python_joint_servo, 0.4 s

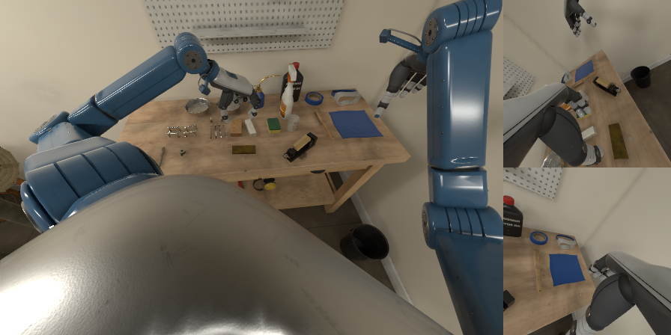R joints 61 2 -35 90 16 -109 37, 833 21 1193, 0 0 -100, 100 0 0, 136, tips 21 -15 175, 30 148 177, 6 149 178, -18 150 173, -40 147 146. L joints -16 69 28 131 78 -73 -1, 534 447 1101, 4 4 -100, -86 51 -1, 80, tips 22 -15 177, 33 -114 178, 9 -118 178, -14 -57 94, -30 -55 85. Torso joints 455. Camera 114 50 1558, 45 36 -82, 62 -78 0
right.servo_j([1.069, 0.037, -0.614, 1.574, 0.279, -1.894, 0.651])
right.gripper.move(0.136)
right.move_thumb(0.021, -0.015, 0.175)
right.move_index(0.030, 0.148, 0.177)
right.move_middle(0.006, 0.149, 0.178)
right.move_ring(-0.018, 0.150, 0.173)
right.move_little(-0.040, 0.147, 0.146)
left.servo_j([-0.273, 1.200, 0.486, 2.285, 1.361, -1.281, -0.016])
left.gripper.move(0.080)
left.move_thumb(0.022, -0.015, 0.177)
left.move_index(0.033, -0.114, 0.178)
left.move_middle(0.009, -0.118, 0.178)
left.move_ring(-0.014, -0.057, 0.094)
left.move_little(-0.030, -0.055, 0.085)
torso.move(0.455)

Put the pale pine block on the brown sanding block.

right.servo_j([1.070, 0.036, -0.613, 1.576, 0.280, -1.896, 0.652])
left.servo_j([-0.091, 1.358, 0.166, 2.222, 1.484, -1.061, -0.185])
left.gripper.move(0.064)
left.move_thumb(0.022, -0.024, 0.177)
left.move_index(0.033, -0.108, 0.178)
left.move_middle(0.009, -0.109, 0.178)
left.move_little(-0.030, -0.056, 0.084)
